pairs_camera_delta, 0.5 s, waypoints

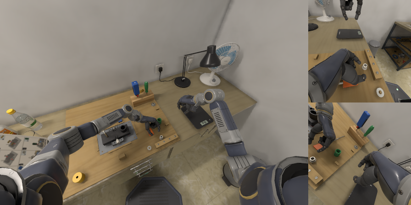R 183 48 710, -1 65 76, -67 -57 48, 19, tips 15 23 125, 15 71 126, 6 43 74, -10 40 66, -21 39 59. L 7 194 730, 35 91 22, -84 41 -34, 23, tips 15 -20 124, 15 -73 126, 6 -43 75, -10 -40 66, -21 -39 60. Base. Head -2 50. Camera 759, 0 -64 -77

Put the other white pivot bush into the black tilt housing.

R: position x=+0 y=+0 z=+0 grip=-1 thumb thumb_x=+0 thumb_y=+0 thumb_z=+0 index index_x=+0 index_y=+0 index_z=+0 middle middle_x=+0 middle_y=+0 middle_z=+0 ring ring_x=+0 ring_y=+0 ring_z=+0 little little_x=+0 little_y=+0 little_z=+0 | L: position x=+34 y=+29 z=+19 rotation rx=-3.0 ry=-3.9 rz=-7.7 grip=+1 thumb thumb_x=+0 thumb_y=+0 thumb_z=+0 index index_x=+0 index_y=+0 index_z=+0 middle middle_x=+0 middle_y=+0 middle_z=+0 ring ring_x=+0 ring_y=+0 ring_z=+0 little little_x=+1 little_y=+0 little_z=+0 | base forward=+0 left=+0 turn_left=+0.0 | head pan=+0.1 tilt=+0.0
